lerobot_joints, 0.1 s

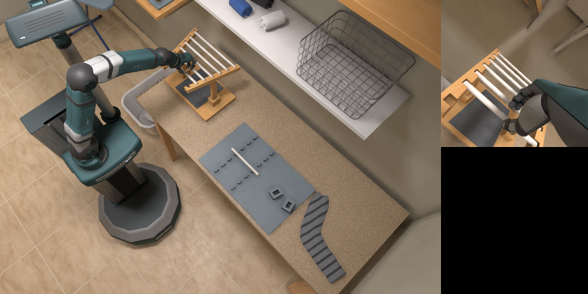R joints -95 20 105 19 4, -4 574 266, -5 0 -100, -2 100 0, 29, tips 15 27 125, 22 66 125, 4 76 128. Torso joints 713. Base. Camera 860 77 1531, -32 25 -91, 66 75 -3
{"j1.pos": -94.6, "j2.pos": 19.6, "j3.pos": 104.8, "j4.pos": 18.7, "j5.pos": 4.3, "grip.pos": 30, "thumb_x.pos": 14.9, "thumb_y.pos": 26.9, "thumb_z.pos": 124.8, "index_x.pos": 21.6, "index_y.pos": 66.3, "index_z.pos": 125.4, "middle_x.pos": 3.6, "middle_y.pos": 75.8, "middle_z.pos": 127.6, "t1.pos": 712.8, "forward.pos": 0.0, "left.pos": 0.0, "turn_left.pos": 0.0}

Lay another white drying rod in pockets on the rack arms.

{"j1.pos": -94.7, "j2.pos": 18.7, "j3.pos": 103.8, "j4.pos": 20.7, "j5.pos": 4.4, "grip.pos": 28, "thumb_x.pos": 14.7, "thumb_y.pos": 27.1, "thumb_z.pos": 124.8, "index_x.pos": 21.6, "index_y.pos": 66.3, "index_z.pos": 125.5, "middle_x.pos": 3.6, "middle_y.pos": 68.8, "middle_z.pos": 126.6, "t1.pos": 712.8, "forward.pos": 0.0, "left.pos": 0.0, "turn_left.pos": 0.0}
